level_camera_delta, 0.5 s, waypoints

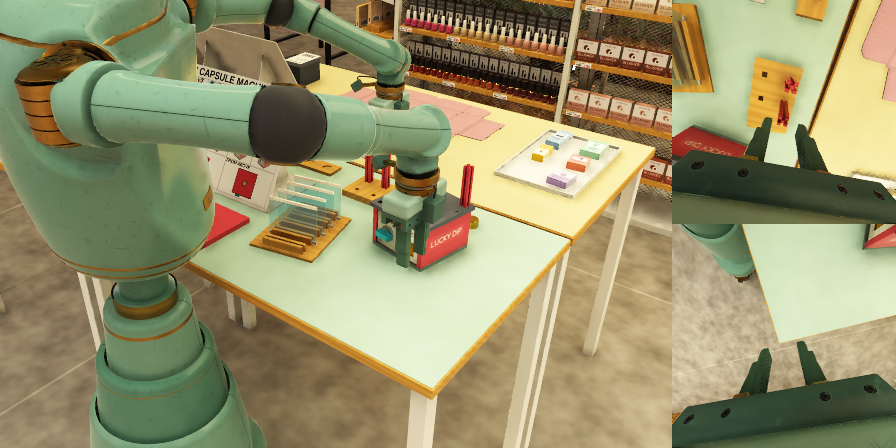R 121 608 912, 0 100 0, 65 0 76, 37. L 124 690 1522, 0 100 0, 62 0 78, 34. Base. Camera 831, 0 52 85, 100 0 0

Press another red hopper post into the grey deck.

R500500500 L500519499500499500500 B500500500
